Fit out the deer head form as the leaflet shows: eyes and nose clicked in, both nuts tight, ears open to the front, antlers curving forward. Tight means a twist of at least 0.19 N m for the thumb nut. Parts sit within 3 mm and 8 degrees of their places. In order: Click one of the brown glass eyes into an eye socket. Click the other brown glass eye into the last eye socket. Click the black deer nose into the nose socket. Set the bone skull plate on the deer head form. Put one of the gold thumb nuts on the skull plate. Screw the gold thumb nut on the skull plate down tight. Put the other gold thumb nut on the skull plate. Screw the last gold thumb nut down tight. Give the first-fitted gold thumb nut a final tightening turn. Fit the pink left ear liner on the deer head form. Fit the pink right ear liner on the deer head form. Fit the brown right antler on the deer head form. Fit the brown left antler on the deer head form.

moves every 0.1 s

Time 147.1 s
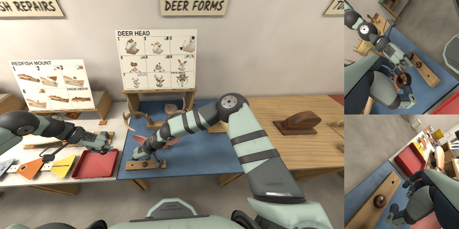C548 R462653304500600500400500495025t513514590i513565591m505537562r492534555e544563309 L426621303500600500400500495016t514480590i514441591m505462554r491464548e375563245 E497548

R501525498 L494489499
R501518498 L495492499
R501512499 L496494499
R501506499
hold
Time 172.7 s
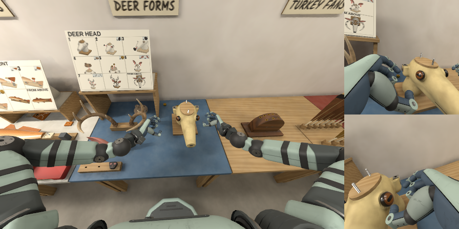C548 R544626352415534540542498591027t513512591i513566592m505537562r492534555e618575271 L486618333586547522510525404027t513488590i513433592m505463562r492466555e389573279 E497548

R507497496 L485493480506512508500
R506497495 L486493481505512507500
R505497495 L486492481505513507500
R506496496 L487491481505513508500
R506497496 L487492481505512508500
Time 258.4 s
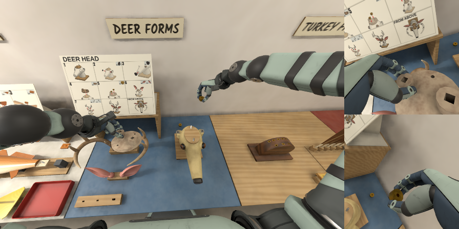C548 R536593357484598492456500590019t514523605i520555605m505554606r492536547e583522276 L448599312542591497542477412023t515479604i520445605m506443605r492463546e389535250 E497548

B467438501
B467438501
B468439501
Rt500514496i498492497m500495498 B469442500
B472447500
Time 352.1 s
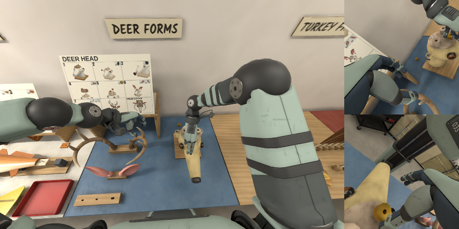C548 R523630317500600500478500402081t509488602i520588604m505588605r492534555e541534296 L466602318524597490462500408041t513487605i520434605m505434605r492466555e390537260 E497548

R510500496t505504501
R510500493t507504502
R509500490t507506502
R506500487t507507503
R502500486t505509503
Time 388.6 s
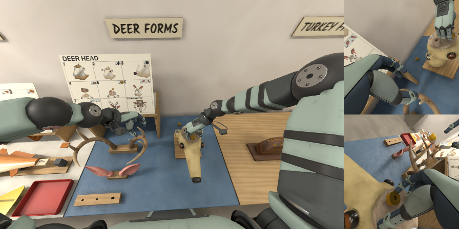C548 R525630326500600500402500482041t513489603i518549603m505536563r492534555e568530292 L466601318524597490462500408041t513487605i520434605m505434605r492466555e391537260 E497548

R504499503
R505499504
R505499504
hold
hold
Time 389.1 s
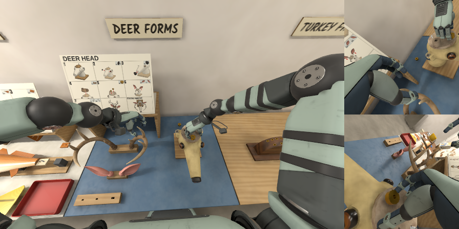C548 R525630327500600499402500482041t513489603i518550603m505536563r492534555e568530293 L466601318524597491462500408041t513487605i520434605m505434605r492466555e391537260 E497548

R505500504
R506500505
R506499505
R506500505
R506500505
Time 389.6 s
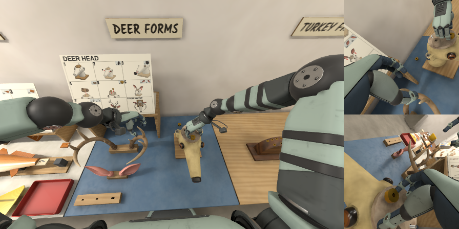C548 R525630328500600499402500481042t513489603i518551604m505536563r492534555e569531293 L466601318524597491462500408041t513487605i520434605m505434605r492466555e391537260 E497548

hold
hold
hold
hold
R506500499t499501500
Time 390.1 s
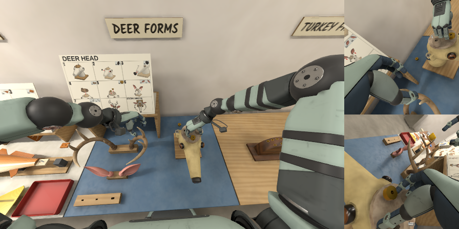C548 R525630328500600500402500482042t513489603i518550603m505536563r492534555e569531292 L466601318524597490462500408041t513487605i520434605m505434605r492466555e391537260 E497548

R507500500
hold
R507500500t500499500
Rt499500500
Rt500502500
Rt499500500
hold
Rt500501500
R507501500
R508501500t500504500
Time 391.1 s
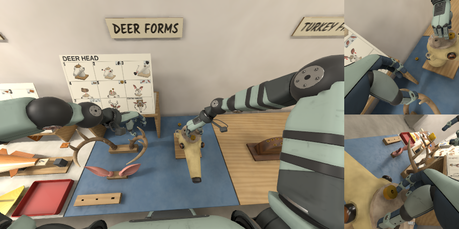C548 R526630328500600500402500482040t513491603i518552604m505536563r492534555e569531292 L466601318524597490462500408041t513487605i520434605m505434605r492466555e391537260 E497548

Rt500505501
Rt499505501
R507501500t499504501
Rt498505501
hold
Rt498504501
R507501500t499504501
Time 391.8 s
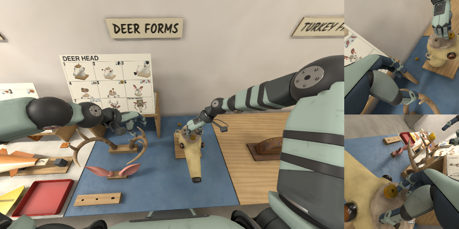C548 R526630329500600500402500482034t514498605i518553604m505536563r492534555e569531293 L466601318524597490462500408041t513487605i520434605m505434605r492466555e391537260 E497548

R507501501t501504501
R507501502
R507501502t502503500
Rt501502500
hold
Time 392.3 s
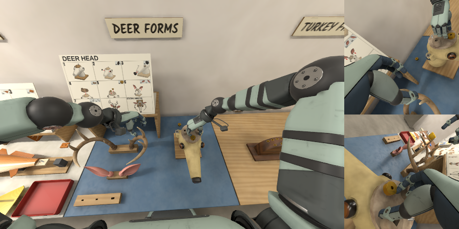C548 R527630330500600500402500482028t518502606i517550603m505536563r492534555e569531292 L466602318524597490462500408041t513487605i520434605m505434605r492466555e391537259 E497548

R505500498t497501501i500488495
hold
Rt491501500i500500498
Rt496510499i499506499
Ri497506499
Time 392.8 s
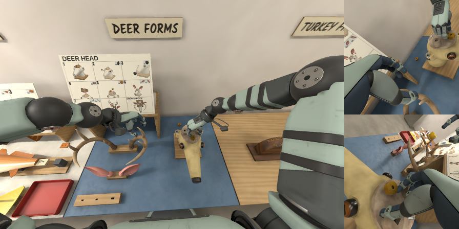C548 R527630330500600500402500483027t517506606i517555603m505536563r492534555e569531292 L466601318524597490462500408041t513487605i520434605m505434605r492466555e391537259 E497548

Ri497506498
Ri498506499
Rt498503500i501506499
Ri504507499
Ri503508500
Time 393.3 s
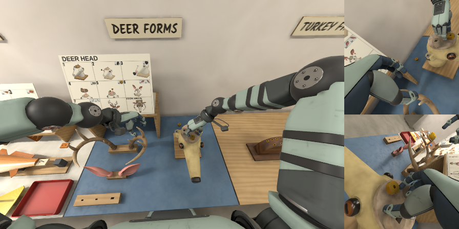C548 R527630330500600500402500482026t516511605i516563601m505536563r492534555e569531293 L466601318524597490462500408041t513487605i520434605m505434605r492466555e390537260 E497548

Ri501505501
hold
hold
R500492497
R500484496
R500477497500501500500
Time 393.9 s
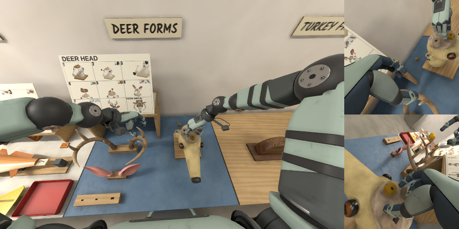C548 R527628329500600500402500482027t516513606i517568602m505536563r492534555e569529291 L466601318524597490462500408041t513487605i520434605m505434605r492466555e390537259 E497548

R501474498500502500500i500499500
R501475500500502500500i501498502
R501480501500502500500i501497502
R500488501
Ri500499502
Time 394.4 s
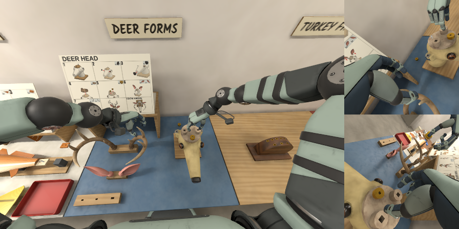C548 R527617330500600500401500485026t515513606i518566604m505536563r492534555e570524285 L466601318524597490462500408041t513487605i520434605m505434605r492466555e390537260 E497548

hold
Ri500500501
R501500498
hold
hold
R500500498
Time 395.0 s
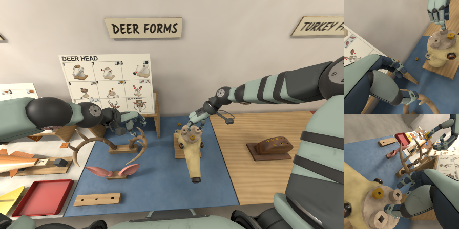C548 R527617329500600500401500485025t515513606i518565605m505536563r492534555e570524285 L466601318524597490462500408041t513487605i520434605m505434605r492466555e390537260 E497548

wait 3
Ri500501500
Rt499495500i500507501m499501509
Rt499486500i501513501m499512529
Rt498480498i502519499m499531539
Rt499481497i502517498m501549532
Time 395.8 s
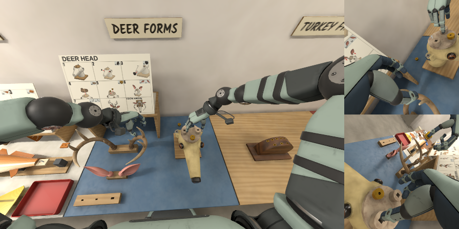C548 R527617329500600500401500485057t513498605i519582606m504554598r492534555e570524285 L466601318524597490462500408041t513487605i520434605m505434605r492466555e390537260 E497548

Rm501538515
Rt500494499m501523502
Rm500511500
hold
Rm500504500
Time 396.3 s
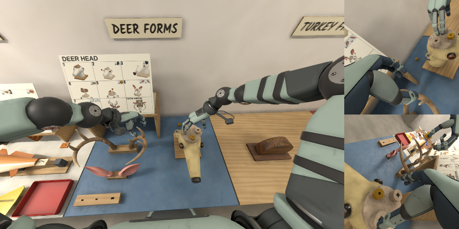C548 R527617329500600500401500485081t513489603i520589604m505590606r492534555e570524285 L466601318524597490462500408041t513487605i520434605m505434605r492466555e390537260 E497548

hold
B503500500
B513500500
B526500500
B535500500
B538500500
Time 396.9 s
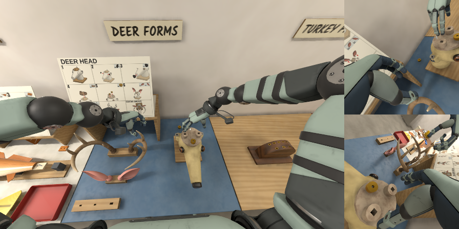C548 R527616331500600500401500485081t513489603i520589604m505590605r492534555e570525288 L466601319524597491462501408041t513487605i520434605m505434605r492466555e390537262 E497548

B533500500
B523500500
hold
hold
hold
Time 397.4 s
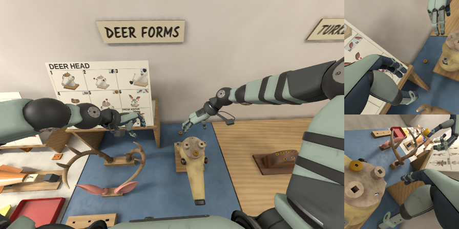C549 R527617328500600500401500485081t513489603i520589604m505590605r492534555e571523283 L466601316524597490462500408041t513487605i520434605m505434605r492466555e390537257 E497548

hold
hold
hold
hold
hold
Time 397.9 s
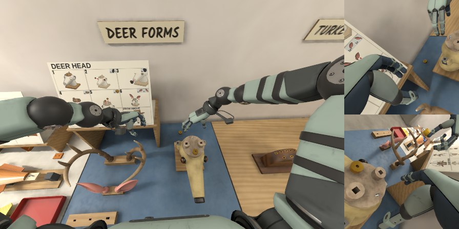C549 R527617329500600499401500485081t513489603i520589604m505590605r492534555e570524284 L466602318524597490462500408041t513487605i520434605m505434605r492466555e390537259 E497548

hold
hold
R499501504t500501500i500499500m500499500
R498503512t500504501i500496501m500495500
R496505519500501500500t500507501i500493501m500492500
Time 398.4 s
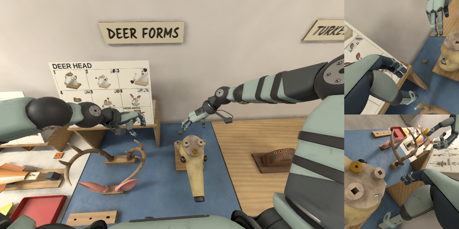C548 R527617332500600500401500485081t513491604i520587605m505589605r492534555e570525287 L466601318524597491462500408041t513487605i520434605m505434605r492466555e390537260 E497548

R495506525t500509501i500491501m500490500
R494506529500502500500t500511500i500490500m500489500
R494507532t500511500i500490500m500489500
R493507534501502500500t499511500i500489500m500489500
R492507535501502500500t500505500i500498500m500498500
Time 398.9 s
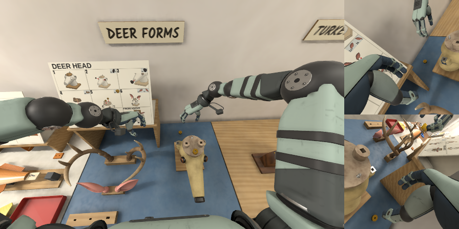C548 R524621347500600500401500488054t513506604i520572606m505572605r492534555e567536296 L466601318524597491462500408041t513487605i520434605m505434605r492466555e390537260 E497548

R492509535t501516499i500493500m500493499r500500499
R492513532501502501500t500502500i500499500m500498500r500500501
R494521523i500499500m500498500
R495528515502503500500t499497500i500499499m500499500r500500501
R496533508503503500500i500498500
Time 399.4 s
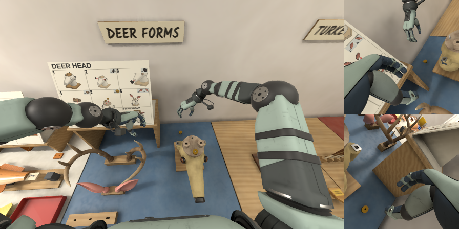C549 R520630362500600501400500492044t513512604i520569605m505568605r492534556e564551305 L466601318524597490462500408041t513487605i520434605m505434605r492466555e390537259 E497548

R496535505503503500500
R496537504503503500500
R495537504503503500500
R495537505503502500500
R494537505503502500500
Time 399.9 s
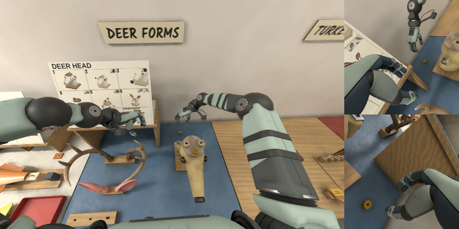C548 R517649365500600505400500496042t512512604i520567606m505567605r492534556e560564309 L466601318524597490462500408041t513487605i520434605m505434605r492466555e390537259 E497548

R495538504503502500500
R496538503503502501500
R498538501
R500537500501501500500
R502533499
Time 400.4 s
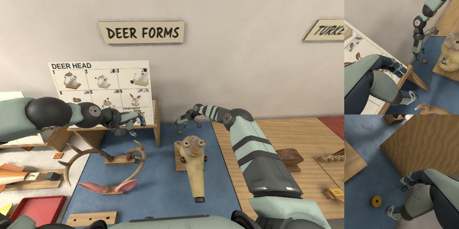C548 R515670368500600508400500499042t512512604i520567606m505567605r492534556e557583310 L466601318524597490462500408041t513487605i520434605m505434605r492466555e390537259 E497548

R502528498
R501522498
R500515498
R500507498
hold
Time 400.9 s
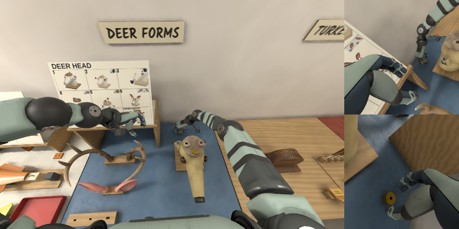C548 R515680367500600508400500499042t512512604i520567606m505567605r492534556e555595308 L466601318524597490462500408041t513487605i520434605m505434605r492466555e390537259 E497548

hold
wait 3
R500498498
R500497499
hold
hold
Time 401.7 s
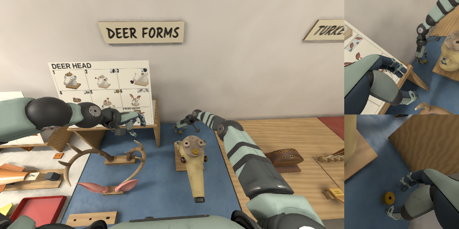C548 R515680368500600509400500499042t512512604i520567606m505567605r492534556e555594309 L466601318524597490462500408041t513487605i520434605m505434605r492466555e390537259 E497548

hold
R501503497
R501506497
R501509497
R502509498
R502508497
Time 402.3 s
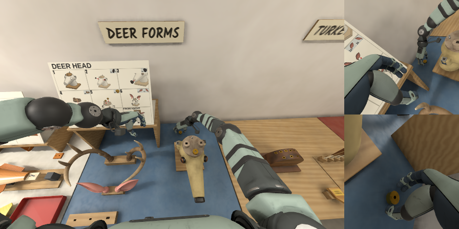C548 R516683367500600508400500499042t512512604i520567606m505567605r492534556e554599307 L466601318524597490462500408041t513487605i520434605m505434605r492466555e390537259 E497548

R502506497
hold
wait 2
Rt500501500i500498500m500499500
Rt500505500i500495500m500496500
Rm500496500
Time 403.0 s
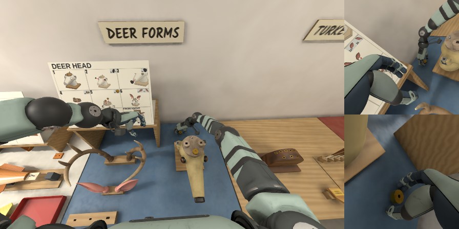C548 R516685367500600509400500499039t512513604i520565606m505566605r492534556e554602306 L466601318524597490462500408041t513487605i520434605m505434605r492466555e390537259 E497548

Ri500494499m500496500
Rt500504500i500494499m500496500
Ri500495500m500496500
Rt500504500i500496500m500496500
Rt500504500i500497500m500496500
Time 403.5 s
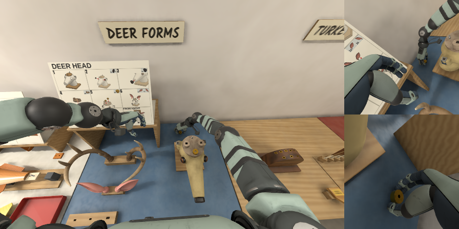C548 R516685367500600509400500499026t513519604i520557605m505559605r492534556e554602307 L466601318524597490462500408041t513487605i520434605m505434605r492466555e390537259 E497548

Rt500504500i500495500m500496500
Rt500504500m500496500
Rt500499500i500501500m500496500
Rt500502500i500499500m501500500
Rt501508498i499496499m500498499r500500498
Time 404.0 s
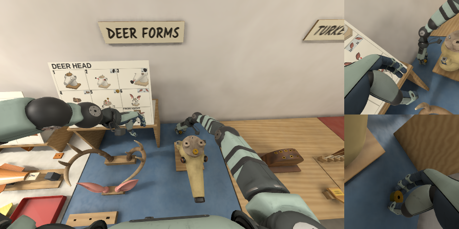C548 R516685367500600509400500499022t512520605i520555605m505556605r492534556e554602307 L466601318524597490462500408041t513487605i520434605m505434605r492466555e390537259 E497548

Rt501512497i499494498m500497498
Rt501509498i499496499m500497499r500500497
Rt501509498i499495499m500496499
Rr500500498
Rt501510497i500494498m500495498r500500498
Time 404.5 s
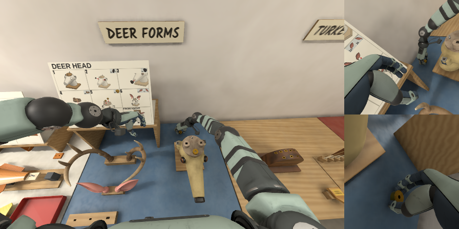C548 R516685367500600509400500499020t513523604i520554605m505556605r492534553e554602307 L466601318524597490462500408041t513487605i520434605m505434605r492466555e390537259 E497548

Rr500500498
Rt501511497m500495498r500500498
Ri499495499r500500498
Rr500500498
Rt501512497m500495498r500500498
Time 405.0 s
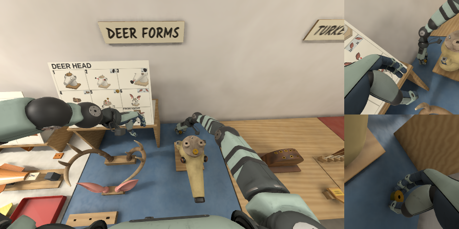C548 R516685367500600509400500499019t513523604i520553605m505556605r492534549e554602306 L466601318524597490462500408041t513487605i520434605m505434605r492466555e390537259 E497548

R500498498i499494498r500501498
R500493498m500494498
R500487498t501512497
R501478498500499500500t501513497r500501499
R501472497
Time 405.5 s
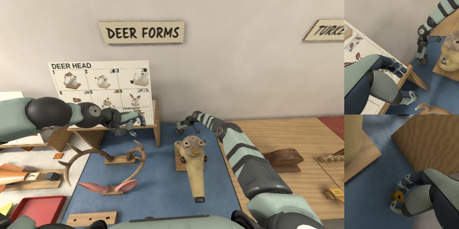C548 R516681367500600508400500499019t513523604i520553605m505556605r492535547e555595308 L466601318524597490462500408041t513487605i520434605m505434605r492466555e390537259 E497548

R502465496500497500500
R503461495500495500500r500501500
R502458495500493500500m499493498
R502458494500493500500
R502458494500492500500
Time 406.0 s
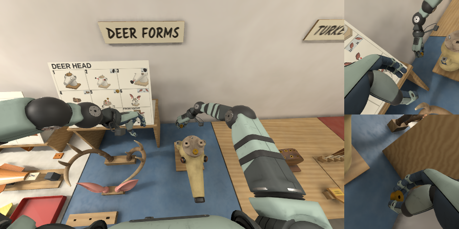C548 R516661366499600509401500490018t513523604i520553605m505556605r492536547e558575310 L466601318524597490462500408041t513487605i520434605m505434605r492466555e390537259 E497548

R503459494500492500500
R503461493499491500500
R503465492499491500500
R503470491500488500500
R504476489500486500500
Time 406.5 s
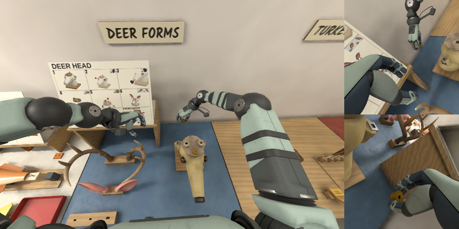C548 R518643363498600508404500473018t513523604i520553605m504556605r492536547e559562309 L466601318524597490462500408041t513487605i520434605m505434605r492466555e390537259 E497548

R505479488500485500500
R504480488500484500500
R504481488500484500500
R504481488499484500500
R504481487499484500500
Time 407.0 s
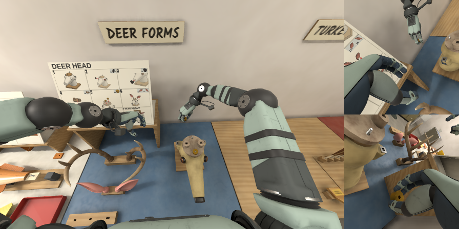C548 R519634358496600508413500450018t513523604i520553605m504556605r492536547e560558308 L466601318524597490462500408041t513487605i520434605m505434605r492466555e390537259 E497548

R503481487500484500500
R503481488500484500500
R503481488500484500500e501497499
R504481488500484500500
R504481487500484500500
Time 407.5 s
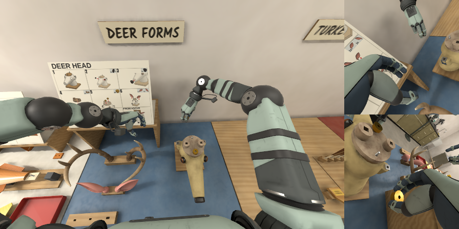C548 R521623352494600506433500425018t513523604i520553605m504556605r492536547e560555307 L466601318524597490462500408041t513487605i520434605m505434605r492466555e390537259 E497548

R504481487500484500500
R505482486499484500500
R505486485500483500500
R505491484500484500500
R504496483500484500500
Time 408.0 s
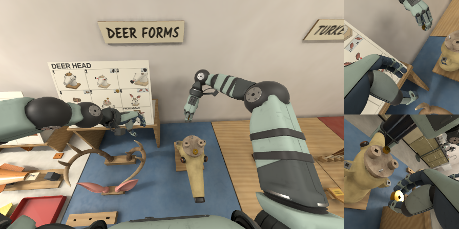C548 R523616346492600504456500410018t513523604i520553605m504556605r492536547e560551305 L466601318524597490462500408041t513487605i520434605m505434605r492466555e390537259 E497548

R504500482500484500500
R504501481500484500500
R504501480499484500500
R505501481499484500500
R505502481500484500500
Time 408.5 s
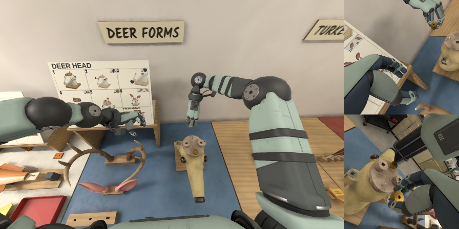C548 R525616336491600501485500401018t513523604i520553605m504556605r492536547e556547304 L466601318524597490462500408041t513487605i520434605m505434605r492466555e390537259 E497548

R505502481500484500500
R504504481500484500500e479489494
R503508483500485500500
R503511485500487500500e472493494
R503512489500491500500
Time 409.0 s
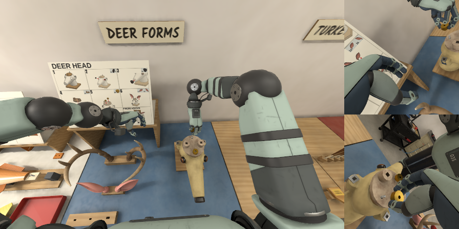C548 R526619328491600499513500401018t513523604i520553605m504556605r492536547e544541301 L466601318524597490462500408041t513487605i520434605m505434605r492466555e390537259 E497548

R503511493500494500500
R502507496
R502502498500499500500
hold
hold
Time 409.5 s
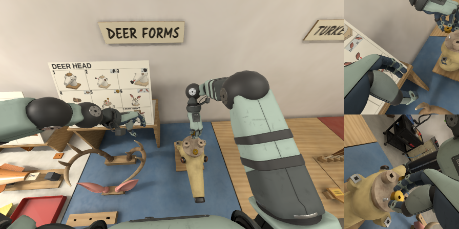C548 R527622327491600498518500402018t513523604i520553605m504556605r492536547e539542300 L466602318524597490462500408041t513487605i520434605m505434605r492466555e390537259 E497548

hold
hold
R501500498
R501501498
hold
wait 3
